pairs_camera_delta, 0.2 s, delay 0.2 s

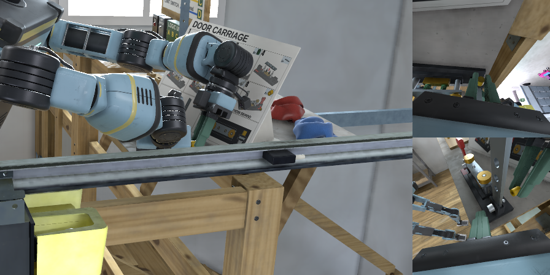R -104 36 1533, -14 34 93, 99 4 14, 0. L -20 11 1579, -40 92 -4, 42 14 -90, 15. Base. Camera 555, 8 -95 -31

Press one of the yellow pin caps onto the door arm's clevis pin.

R: position x=-2 y=+1 z=+4 rotation rx=+1.0 ry=+0.7 rz=+0.2 grip=+1 | L: position x=+0 y=+0 z=+0 grip=-15 | base forward=+0 left=+0 turn_left=+0.0
